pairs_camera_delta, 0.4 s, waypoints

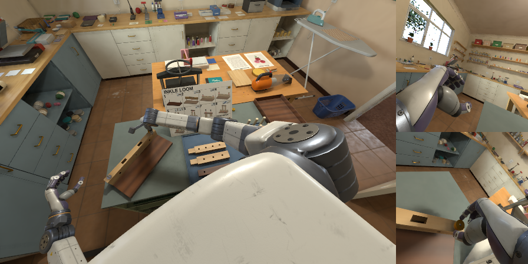R -289 -12 803, -1 56 83, -67 -62 41, 18, tips 16 24 125, 15 69 126, 6 45 74, -10 41 66, -22 40 59. L -553 198 597, 12 -60 79, 79 54 29, 46, tips 15 -16 124, 20 -77 125, 4 -77 125, -13 -78 121, -28 -80 109. Base. Camera 1611, 0 -57 -83

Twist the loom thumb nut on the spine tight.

R: position x=+0 y=+0 z=+0 grip=-13 thumb thumb_x=-17 thumb_y=+10 thumb_z=+0 index index_x=+16 index_y=-10 index_z=-1 middle middle_x=+0 middle_y=+0 middle_z=+0 ring ring_x=+0 ring_y=+0 ring_z=+0 little little_x=+0 little_y=+0 little_z=+0 | L: position x=+0 y=+0 z=+0 grip=+1 thumb thumb_x=+0 thumb_y=+0 thumb_z=+0 middle middle_x=+0 middle_y=+0 middle_z=+0 ring ring_x=+0 ring_y=+0 ring_z=+0 little little_x=+0 little_y=+0 little_z=+1 | base forward=+0 left=+0 turn_left=+0.0
